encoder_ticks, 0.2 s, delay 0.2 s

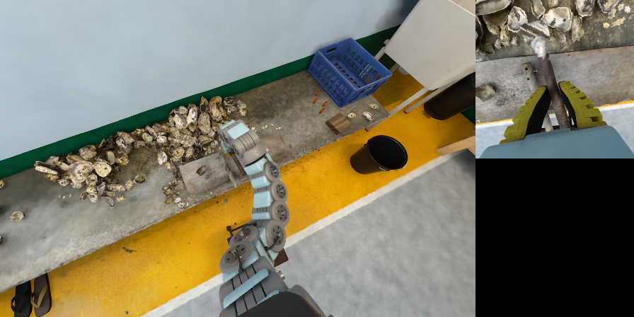R joints -7 7 29 23 59 -37 5, 594 -134 109, 1 0 -100, 8 -100 0, 15. Torso joints 10. Base. Camera 270 -23 903, 33 -15 -93, -41 -91 0
1969,2125,2378,2314,2718,1624,2108,15,10,0,0,2048

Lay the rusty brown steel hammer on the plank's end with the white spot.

1982,2128,2387,2309,2730,1624,2133,6,9,0,0,2048
